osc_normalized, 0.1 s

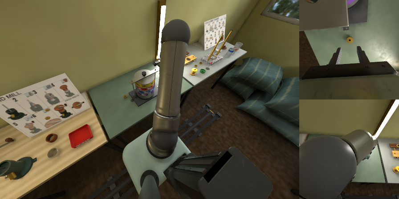R 466 -353 117, 0 1 -100, 100 0 0, 46. Camera -10 110 731, 45 -31 -84, -57 -82 0

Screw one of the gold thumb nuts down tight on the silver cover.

[0.000, 0.001, -0.107, 0.000, 0.000, 0.000, 0.17]
